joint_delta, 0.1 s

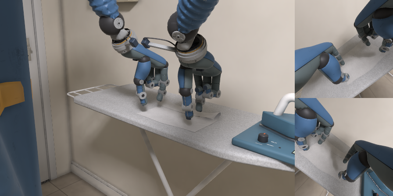R joints 106 -4 43 77 67 38 -84, 797 96 944, 5 1 -100, 99 15 5, 27, tips 26 38 198, 27 112 200, 11 69 120, -18 65 107. L joints 121 8 3 94 -14 12 0, 797 287 942, 4 0 -100, -99 13 -4, 28, tips 26 -37 198, 27 -112 200, 11 -69 119, -18 -65 107. Torso joints 382. Camera 32 -410 1246, 70 66 -29, 69 -73 1

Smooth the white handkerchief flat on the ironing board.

R493510512515563507448499t500499500i499500500m500500500r500500500 L499500504516501466504501t500500500i499500500m500500500r500500500
